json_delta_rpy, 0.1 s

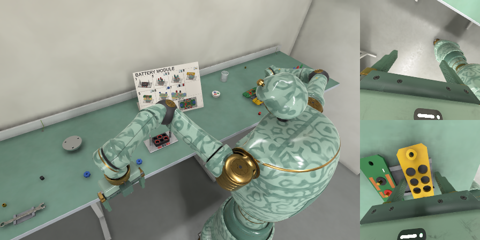R 419 -579 21, 0 0 -100, -100 5 0, 74. L 245 552 308, 0 0 -100, 0 -100 0, 110. Base. Camera -99 629 966, 53 -46 -71, -64 -77 2

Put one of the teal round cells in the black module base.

{"right": {"position": {"x": 0.3, "y": -0.1, "z": 0.4}, "rotation": {"roll": 0.1, "pitch": 0.1, "yaw": -0.1}, "grip": 0.31}}
